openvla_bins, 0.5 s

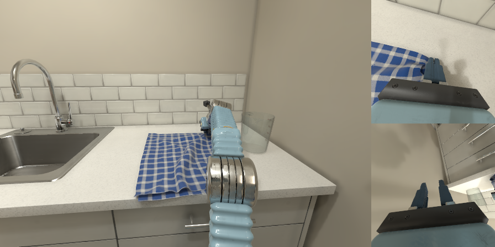R 322 183 133, 32 57 76, -87 -14 48, 30. L 105 41 804, -11 41 91, 99 -5 14, 2. Camera 1204, 0 -96 -29

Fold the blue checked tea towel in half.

128 128 128 128 128 128 82 112 92 112 139 135 87 0
